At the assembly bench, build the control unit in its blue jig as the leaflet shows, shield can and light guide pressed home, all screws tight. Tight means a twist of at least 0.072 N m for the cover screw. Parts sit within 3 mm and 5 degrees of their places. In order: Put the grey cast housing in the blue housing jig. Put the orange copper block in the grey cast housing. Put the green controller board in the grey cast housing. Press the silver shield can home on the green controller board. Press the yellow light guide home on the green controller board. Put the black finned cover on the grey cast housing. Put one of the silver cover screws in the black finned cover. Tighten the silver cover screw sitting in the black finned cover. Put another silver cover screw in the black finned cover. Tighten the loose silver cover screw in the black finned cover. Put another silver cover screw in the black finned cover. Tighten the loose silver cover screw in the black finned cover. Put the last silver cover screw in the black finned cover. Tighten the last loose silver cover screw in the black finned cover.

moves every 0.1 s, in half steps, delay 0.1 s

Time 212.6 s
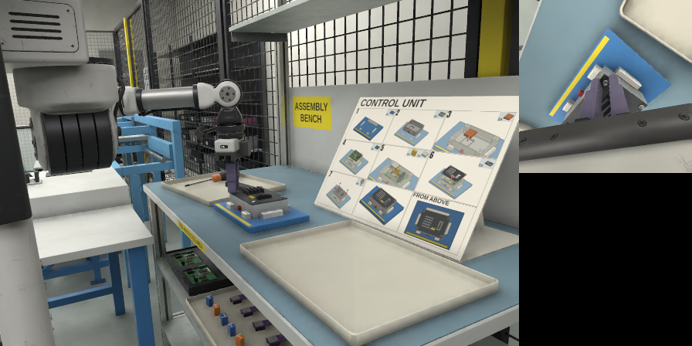C512 R483561491499600500500500600013e394504479

R500500500500378498500
R500500500500378498500
R500498500500378500500
R500498500500378500500
R502500502500378500500
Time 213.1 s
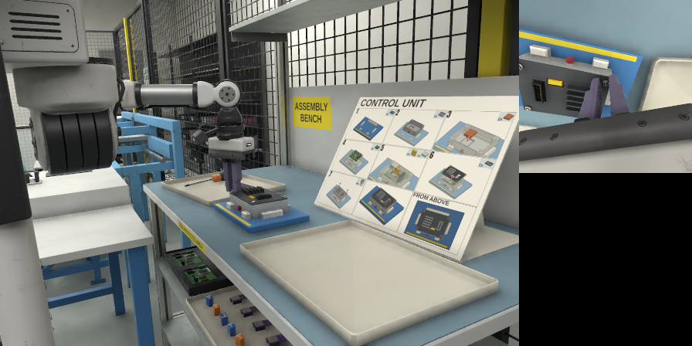C512 R483561491499600500410499544013e394498478

R500500500500378500500e502486496
R500500498500376500500
R500500498500376500500
R500498500500378500500
R500500500500378500500
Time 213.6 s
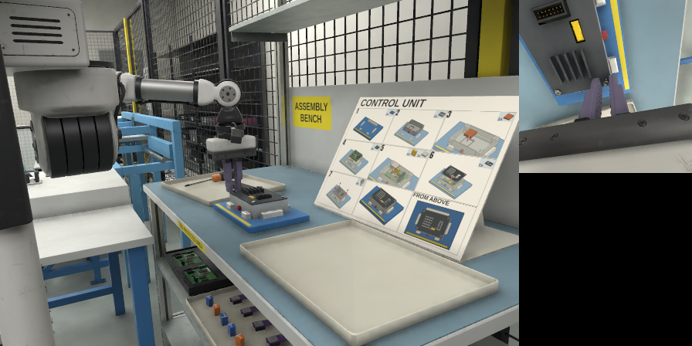C512 R483561490500600500422500437013e395492477

R500500500500384500488
R500500500500422500500
R500500500500462500500
R502500500
R502500500500496500500
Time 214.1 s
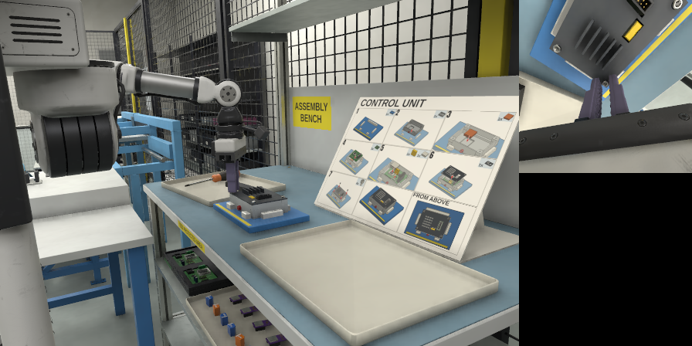C512 R483561491500600500482500402009e396488476

hold
hold
hold
hold
R498500498500550500500
R498498498500600500500e491530505
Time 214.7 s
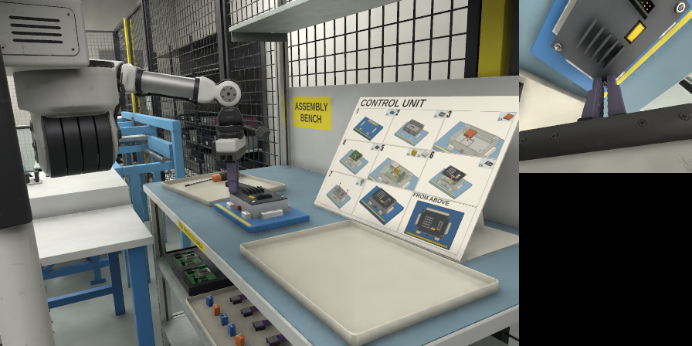C512 R483561491500600500470500405008e395488476

R500498500500622500500
R500498500500622500500
R500498500500622500500
R498498500500622500500
R498498500500622500500
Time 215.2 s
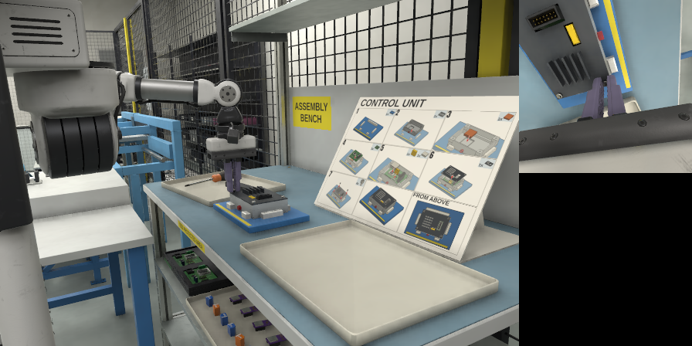C512 R483561490499600500401500485008e394496478

R498500500500622500500
R500500500500624500500e497532506
R502498500500624500500
R502498500500622500500
R500500500500622500500
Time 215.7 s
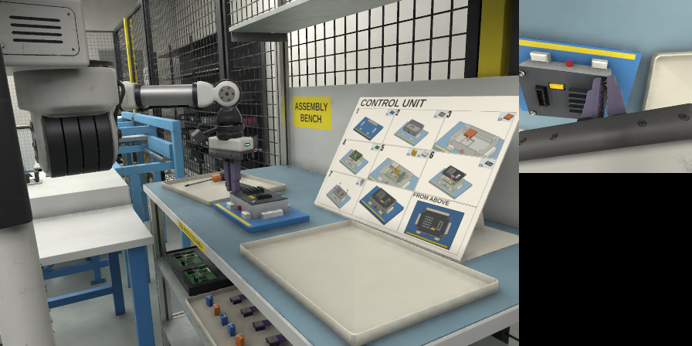C512 R483561491500600501444499583008e393503479

R500500500500622500500
R500498500500622500500
R500498500500622502500
R500498500500622502500
R502500500498622500500
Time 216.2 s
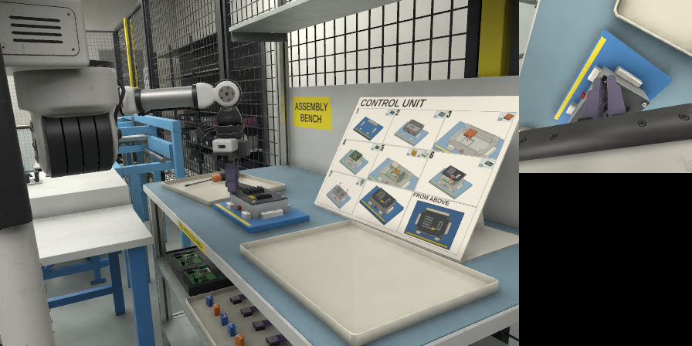C512 R483561491500600501550499586008e394506479

R502500500498624500500e500522502
R502498500500624500500
R500498500500622500500
R500498498500622500500
R500498498500622500500
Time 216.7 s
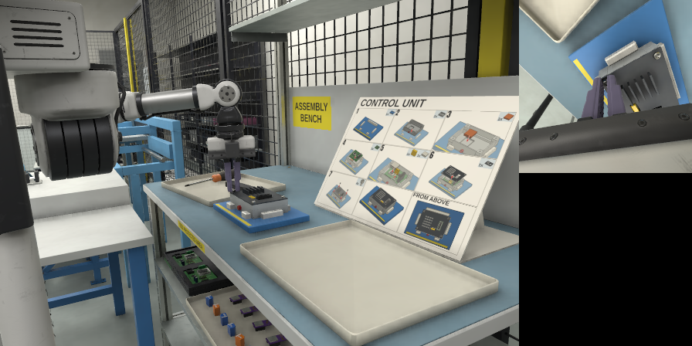C512 R483561491500600500600500492008e394511480

R500498500500622500500
R500498500500622500500
R500498500500622500500
R498498500500616500514
R498500500500580500505
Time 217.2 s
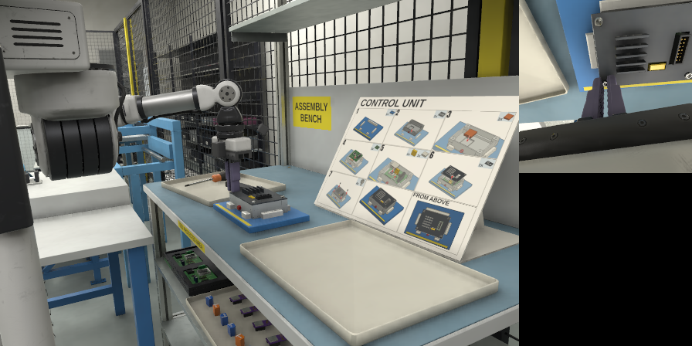C512 R483561491500600500538500407008e394514480

hold
R500498500500464500500
R500498500500408500500
R500500500500382500500e502494500
R500500500500376500500
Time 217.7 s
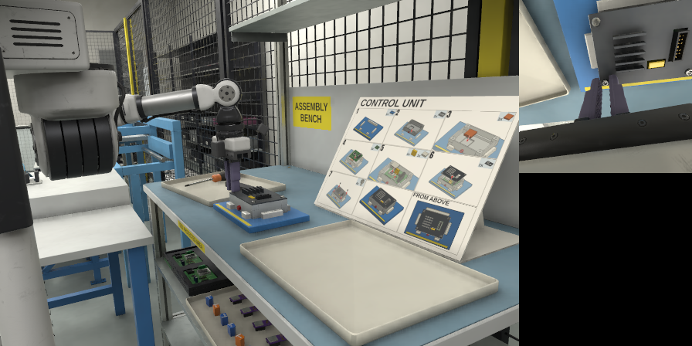C512 R483561491500600500570500429013e394513480

R500500498500376500500
R500500500500378500500
R500500500500378500500
R500502500500378500500
R500500500500378500500e496490498
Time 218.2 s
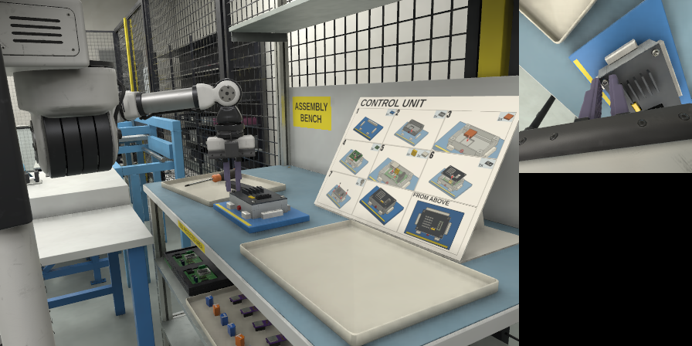C512 R483561491500600500595500533013e394509480

R500500500500378500500
R500500500500376500500
R500500502500376500500e500490500
R500500500500378498500
R500500500500378498500
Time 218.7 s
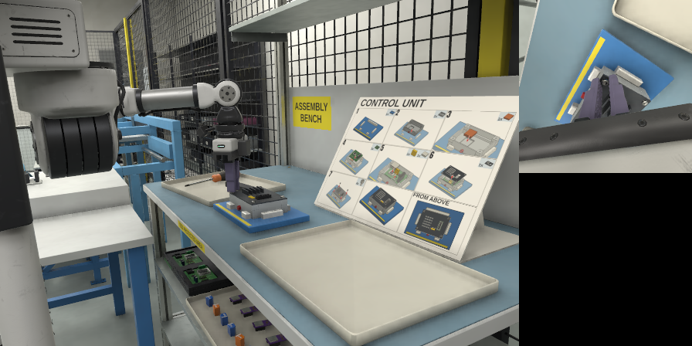C512 R483561491500600500511500599013e394506479

R500500500500378500500
R500500502500378500500
R500500500500378500500
R498500498500378500500
R500500498500378500500
